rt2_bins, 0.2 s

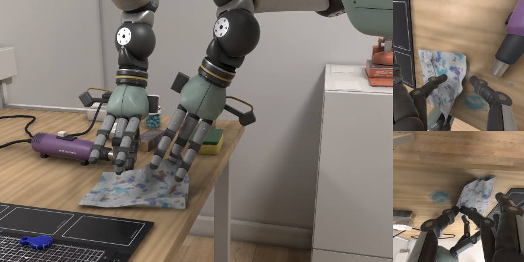R 343 269 69, 26 36 -90, -80 60 1, 0, tips 0 -7 146, 23 77 146, 0 9 148, -23 78 146. L 419 339 33, -23 24 -94, 73 -59 -33, 43, tips 0 31 145, 23 -103 129, 0 -30 147, -23 -102 129. Camera -370 639 366, 82 -48 -31, -50 -86 -1

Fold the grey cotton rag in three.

0 127 128 129 128 127 128 255 128 128 128 128 128 128 128 128 128 128 128 128 128 128 129 131 130 128 168 128 128 128 128 128 128 128 128 128 128 128 128
